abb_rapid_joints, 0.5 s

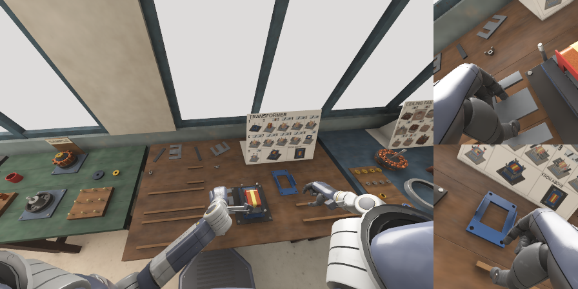R joints -51 -51 74 95 77 -52 -31, 309 -444 887, 1 18 -98, 100 -2 0, 24, tips 15 20 124, 15 74 125, 6 43 74, -10 41 66, -21 39 59. L joints -21 0 -38 98 -30 -71 64, 341 -70 866, 2 -14 -99, -100 1 -3, 19, tips 15 -24 124, 15 -71 125, 7 -45 63, -10 -43 55, -22 -42 51. Torso joints 682. Base. Camera 109 -10 1543, 65 -7 -76, -10 -99 0
T_ROB_R: MoveAbsJ [-51.0,-51.5,73.8,95.5,77.5,-51.9,-31.4], vmax, fine, tool0;
T_ROB_R: g_MoveTo 23.7;
T_ROB_R: Set_thumb [15.2,19.8,124.4];
T_ROB_R: Set_index [14.6,73.6,125.2];
T_ROB_R: Set_middle [6.5,43.4,74.0];
T_ROB_R: Set_ring [-9.9,40.6,65.9];
T_ROB_R: Set_little [-21.3,39.0,59.2];
T_ROB_L: MoveAbsJ [-20.6,-0.5,-37.9,98.1,-29.8,-71.3,63.7], vmax, fine, tool0;
T_ROB_L: g_MoveTo 19.1;
T_ROB_L: Set_thumb [14.9,-23.8,124.2];
T_ROB_L: Set_index [14.5,-71.3,125.2];
T_ROB_L: Set_middle [6.5,-44.6,63.0];
T_ROB_L: Set_ring [-10.1,-43.4,55.5];
T_ROB_L: Set_little [-21.6,-41.6,50.8];
Set_torso [681.9];
Set_base [0.0,0.0,0.0];

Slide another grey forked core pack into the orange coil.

T_ROB_R: MoveAbsJ [-51.0,-51.5,73.7,95.6,77.5,-51.9,-31.4], vmax, fine, tool0;
T_ROB_R: g_MoveTo 23.9;
T_ROB_R: Set_thumb [14.6,19.8,124.4];
T_ROB_R: Set_index [14.4,73.2,125.2];
T_ROB_R: Set_middle [6.4,43.5,74.1];
T_ROB_R: Set_ring [-10.0,40.9,65.9];
T_ROB_R: Set_little [-21.1,38.9,58.8];
T_ROB_L: MoveAbsJ [-24.4,6.2,-40.9,93.2,-28.2,-75.1,70.1], vmax, fine, tool0;
T_ROB_L: g_MoveTo 3.7;
T_ROB_L: Set_thumb [16.1,-39.7,120.4];
T_ROB_L: Set_index [17.2,-54.5,121.3];
T_ROB_L: Set_middle [6.5,-44.6,62.9];
T_ROB_L: Set_ring [-10.4,-42.8,55.6];
T_ROB_L: Set_little [-21.0,-41.1,51.7];
